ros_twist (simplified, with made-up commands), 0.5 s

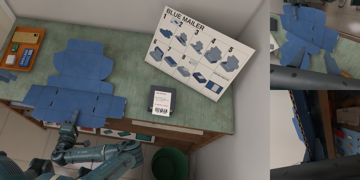R 398 -92 37, 96 5 -26, -26 -2 -96, 3. L 447 175 186, 3 -57 -82, -5 82 -57, 50. Base. Camera 156 -402 984, 40 7 -92, 19 -98 1

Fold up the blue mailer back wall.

right_twist: {linear: {x: 0.006, y: 0.001, z: -0.053}, angular: {x: 0.02, y: -0.40, z: 0.01}}
right_gripper: {position: 0.000}
left_twist: {linear: {x: 0.000, y: 0.000, z: 0.000}, angular: {x: 0.00, y: 0.00, z: 0.00}}
left_gripper: {position: 0.050}
cmd_vel: {linear: {x: 0.000, y: 0.000}, angular: {z: 0.000}}
